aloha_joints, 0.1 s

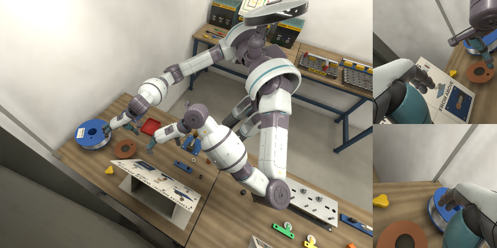R joints 80 4 -61 80 19 -89 60, 825 171 148, 5 -1 -100, 100 -4 5, 119, tips 22 -25 145, 30 140 146, 6 142 147. L joints 48 62 -13 131 51 -94 47, 595 354 278, 5 1 -100, -99 -12 -5, 112, tips 22 8 153, 30 -124 155, 6 -124 154. Torso joints 506. Base. Camera 610 758 1000, -15 -58 -80, -98 17 6
[0.843, 1.087, -0.226, 2.294, 0.882, -1.643, 0.816, 0.94, 0.022, 0.008, 0.153, 0.030, -0.124, 0.155, 0.006, -0.124, 0.154, 1.405, 0.064, -1.067, 1.394, 0.335, -1.552, 1.047, 1.00, 0.022, -0.025, 0.145, 0.030, 0.140, 0.146, 0.006, 0.142, 0.147, 0.506, 0.000, 0.000, 0.000]

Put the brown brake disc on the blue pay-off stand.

[0.843, 1.091, -0.223, 2.292, 0.893, -1.651, 0.819, 0.94, 0.022, 0.008, 0.153, 0.030, -0.123, 0.155, 0.006, -0.125, 0.154, 1.380, 0.018, -1.092, 1.308, 0.300, -1.482, 1.061, 1.00, 0.022, -0.026, 0.144, 0.030, 0.142, 0.146, 0.006, 0.142, 0.147, 0.506, 0.000, 0.000, 0.000]
